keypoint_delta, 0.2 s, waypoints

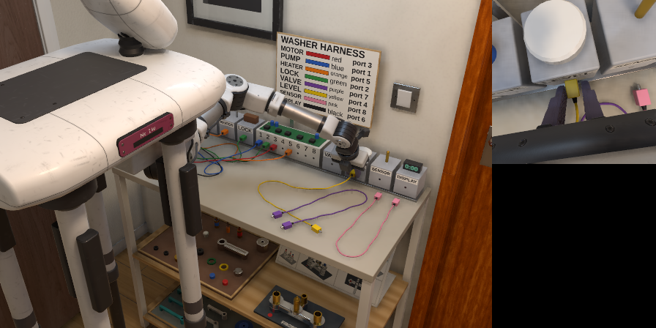R 348 917 1434, 28 87 41, 82 0 -57, 24. Base. Camera 965, -1 52 85, 100 1 0

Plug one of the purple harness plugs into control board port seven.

R498500501503499500502499499 B500500500
